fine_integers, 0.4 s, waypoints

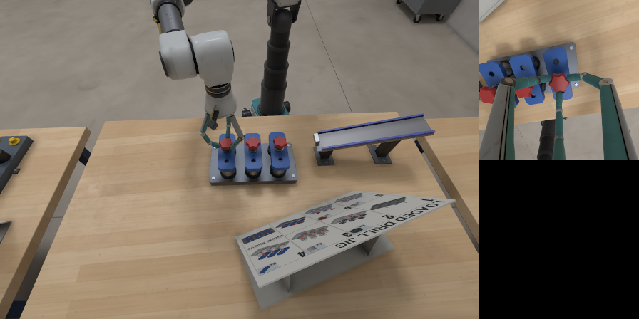R 652 -441 138, 0 0 -100, -82 -57 -1, 37, tips 0 -25 198, 22 12 199, -21 12 198. Base. Camera 1067 -494 679, -53 12 -84, 26 96 -3
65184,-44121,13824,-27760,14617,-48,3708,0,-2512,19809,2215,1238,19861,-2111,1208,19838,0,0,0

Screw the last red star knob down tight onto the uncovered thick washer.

65076,-44251,13947,-16236,26865,-46,2233,0,-244,19084,-797,-341,18713,657,-393,18696,1,8,-2
